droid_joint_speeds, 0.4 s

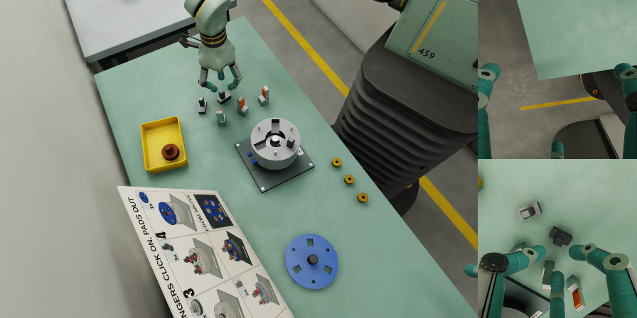R joints 114 74 -111 112 -118 108 12, 406 -419 86, 0 0 -100, -98 18 0, 34, tips 0 -25 146, 21 12 147, -22 12 146. L joints 121 50 -105 95 -111 120 -86, 486 302 218, 0 0 -100, 0 -100 0, 142, tips 0 82 147, 71 -41 147, -71 -41 147. Torso joints 281. Base. Camera 731 3 689, -28 -34 -90, -68 73 -6

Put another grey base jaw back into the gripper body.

[-0.01, 0.01, 0.00, 0.00, -0.01, -0.01, -0.01, 0.76, 0.000, 0.000, 0.000, 0.000, 0.000, 0.000, 0.000, 0.000, 0.000, 0.00, 0.00, 0.00, 0.00, 0.00, 0.00, 0.00, 0.00, 0.000, 0.000, 0.000, 0.000, 0.000, 0.000, 0.000, 0.000, 0.000, 0.000, 0.000, 0.000, 0.000]
